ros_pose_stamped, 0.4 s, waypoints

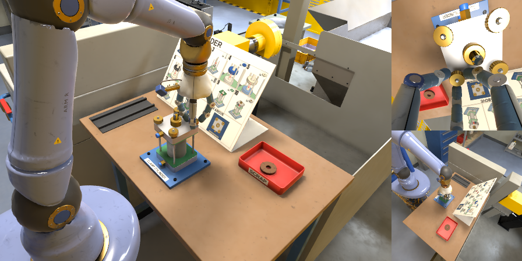R 463 22 165, 0 0 -100, 78 63 0, 26, tips 0 -20 147, 18 10 147, -19 11 146. Base. Camera 1 -407 646, 57 52 -64, 69 -72 3
pose: {position: {x: 0.4635, y: 0.0222, z: 0.1645}, orientation: {x: 0.432, y: 0.902, z: -0.001, w: 0.000}}
gripper: {position: 0.0257}
thumb: {thumb_x: 0.0000, thumb_y: -0.0201, thumb_z: 0.1466}
index: {index_x: 0.0180, index_y: 0.0103, index_z: 0.1466}
middle: {middle_x: -0.0187, middle_y: 0.0110, middle_z: 0.1462}
base: {forward: 0.0000, left: 0.0000, turn_left: 0.000}

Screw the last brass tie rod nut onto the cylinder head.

pose: {position: {x: 0.4632, y: 0.0222, z: 0.1647}, orientation: {x: 0.452, y: 0.892, z: -0.001, w: 0.000}}
gripper: {position: 0.0061}
thumb: {thumb_x: 0.0000, thumb_y: -0.0051, thumb_z: 0.1394}
index: {index_x: -0.0010, index_y: -0.0004, index_z: 0.1363}
middle: {middle_x: -0.0008, middle_y: 0.0004, middle_z: 0.1362}
